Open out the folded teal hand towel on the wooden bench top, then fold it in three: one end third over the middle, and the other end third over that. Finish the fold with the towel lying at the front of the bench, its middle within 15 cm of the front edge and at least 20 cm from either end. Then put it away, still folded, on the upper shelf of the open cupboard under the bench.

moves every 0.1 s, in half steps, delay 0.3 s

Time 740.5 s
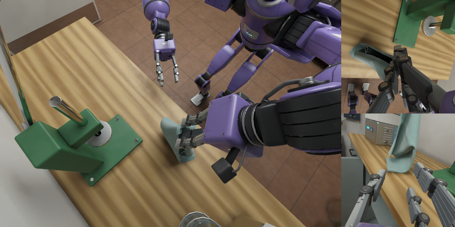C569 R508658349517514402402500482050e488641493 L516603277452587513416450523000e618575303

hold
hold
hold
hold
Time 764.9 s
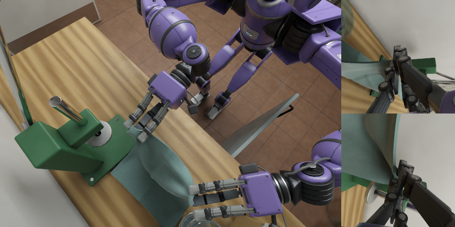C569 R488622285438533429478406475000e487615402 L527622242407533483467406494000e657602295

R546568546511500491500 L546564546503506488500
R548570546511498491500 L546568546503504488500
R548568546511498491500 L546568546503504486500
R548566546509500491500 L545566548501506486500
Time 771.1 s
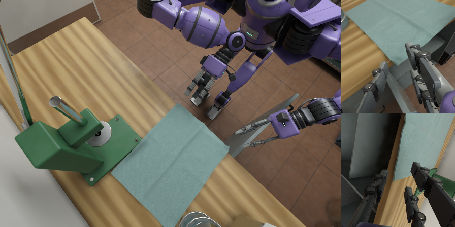C569 R537666336451564441460423450040e489613401 L583662289427564477471500596040e705597329

R500444500e501480512 L500444500e488422505
R500450500e503474510 L500450500e488430503
R500456500e503474510 L498456500498500500500e490436503
R500462500e503476510 L500462500e492444501
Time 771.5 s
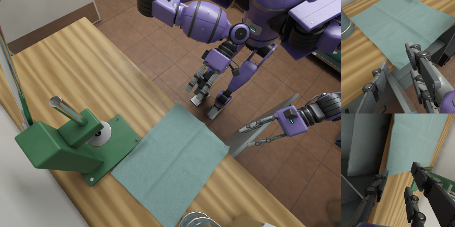C569 R537657336451564440459423451040e488612402 L583653289426564477471500596040e702583330

R500462500e503476510 L500462500e492446499
R500462500e505476512 L500460500e490442499
R500470500e505480514 L500470500502500500500e487442495
R500486500e505494512 L500486500e483450492
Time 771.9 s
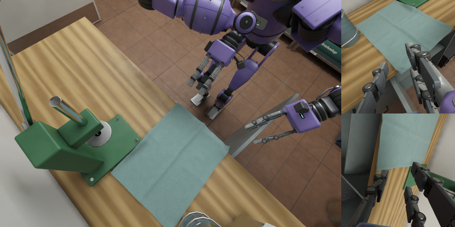C569 R537647336451564440459423451040e489606405 L583643289426564477471501596040e700569330

R500500500502500500500e503508508 L500500500e485472493
Le494492499
hold
L500496500500500500500
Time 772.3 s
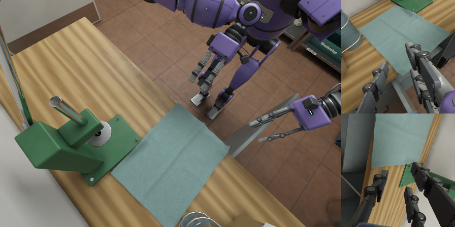C569 R537640336451564440459423451040e490603407 L583637289426564477471500596040e697556329

hold
Le496492500
Le486480503
Le482474506
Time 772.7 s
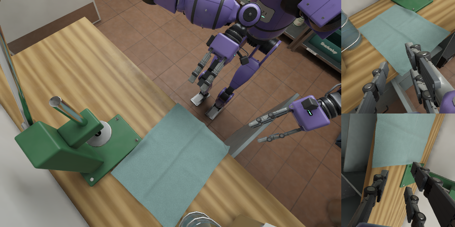C569 R537641336451564441459423450040e490604407 L583637289427564477471500596040e697556329

R500500500 Le482476506
Le484480503
hold
Le490488503
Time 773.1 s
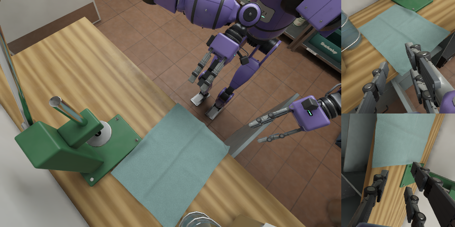C569 R537641336451564441459423450040e490604407 L583637289427564478471500596040e694552330

hold
hold
Le494494501
hold
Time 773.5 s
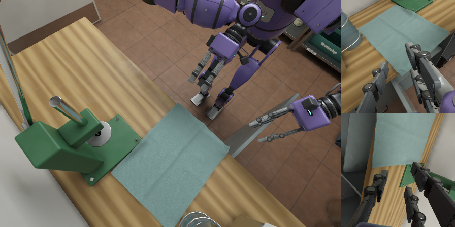C569 R537641336451564441459423450040e490604407 L583637289426564478471500596040e692549330

hold
hold
hold
Le494492503
